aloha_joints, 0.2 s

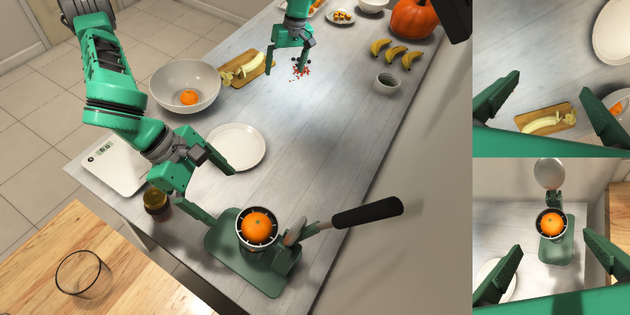R joints 42 -4 32 74 57 -89 155, 503 -535 1070, 64 8 -77, 13 -99 0, 104. L joints -23 20 -1 77 147 115 -67, 477 9 973, -1 -10 -100, -79 -61 7, 104. Torso joints 525. Base. Camera 627 -767 1564, -21 54 -82, 92 39 2
[-0.401, 0.351, -0.025, 1.343, 2.566, 2.013, -1.169, 1.00, 0.739, -0.076, 0.553, 1.288, 0.987, -1.556, 2.714, 1.00, 0.525, 0.000, 0.000, 0.000]

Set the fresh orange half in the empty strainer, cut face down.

done
